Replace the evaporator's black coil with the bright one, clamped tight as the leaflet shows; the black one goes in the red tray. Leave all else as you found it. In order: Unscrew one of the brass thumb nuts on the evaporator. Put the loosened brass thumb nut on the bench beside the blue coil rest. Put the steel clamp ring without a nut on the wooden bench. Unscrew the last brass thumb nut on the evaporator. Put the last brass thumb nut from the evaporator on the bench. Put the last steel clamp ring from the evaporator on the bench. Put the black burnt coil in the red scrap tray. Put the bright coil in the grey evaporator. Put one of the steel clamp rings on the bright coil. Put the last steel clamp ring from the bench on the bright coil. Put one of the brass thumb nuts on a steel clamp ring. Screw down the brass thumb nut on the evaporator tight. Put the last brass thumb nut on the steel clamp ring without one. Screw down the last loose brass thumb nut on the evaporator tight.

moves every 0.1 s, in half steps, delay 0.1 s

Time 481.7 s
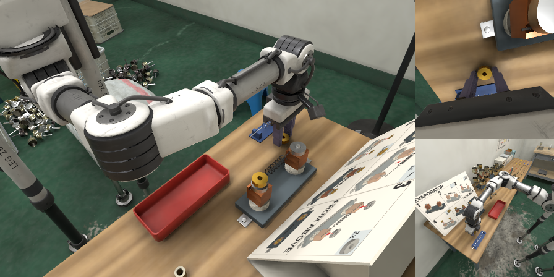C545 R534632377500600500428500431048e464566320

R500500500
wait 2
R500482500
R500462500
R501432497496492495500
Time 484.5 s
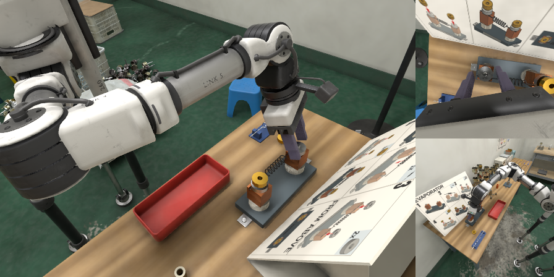C545 R536613351530594485455500411048e444557308

hold
hold
hold
hold
hold
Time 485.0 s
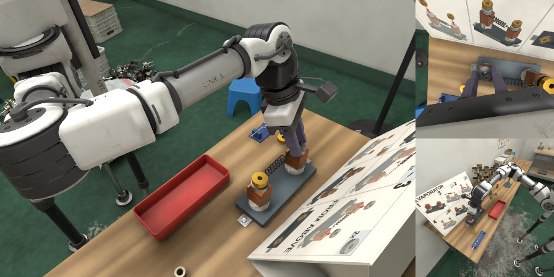C545 R536613351530594485455500411030e444557308

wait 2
R500486500
R500472500
R497460503e497480505
R492460509e495474506
R480474523e493478504
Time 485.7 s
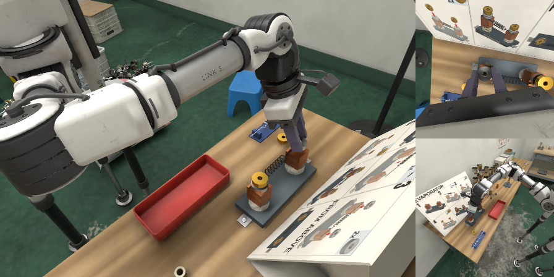C545 R535608351530594485455500411030e444555309

R467490540e494486502
R454506552e494492500
R451518556e498494501
R458542547e501508497
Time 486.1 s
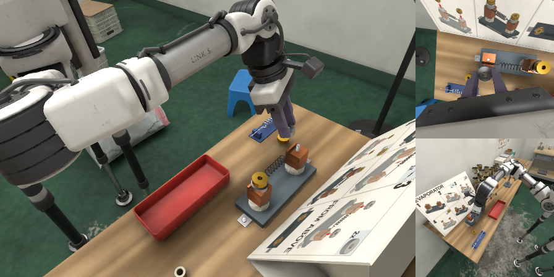C545 R528605360530594485455500411030e443551309

R472562532e508518498
R488580516e511532494
R495586506e513540494
R499578503e511538494
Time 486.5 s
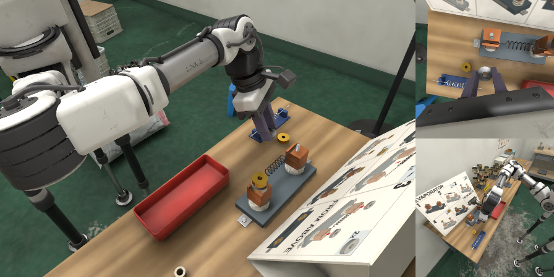C545 R523617365530594485455500411030e444554309

R500560500e506532494
R500540500e506520498
R500528500e504512499
R500514500
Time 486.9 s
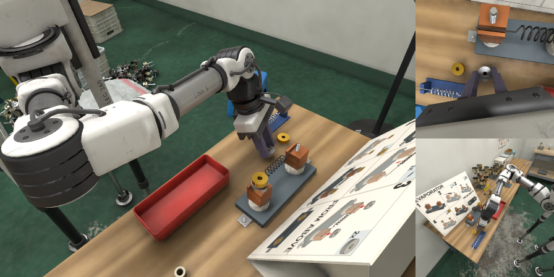C545 R523630365530594485455500411030e446561308

hold
hold
R500504500500500500518
hold
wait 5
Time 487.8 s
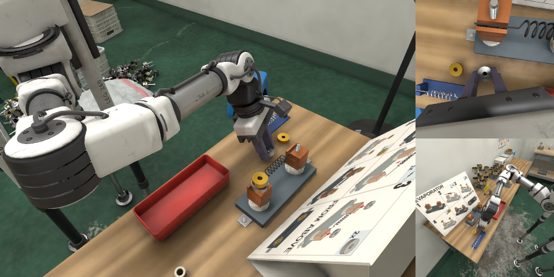C545 R523631366530594485455500411030e446562308

hold
hold
hold
hold
hold
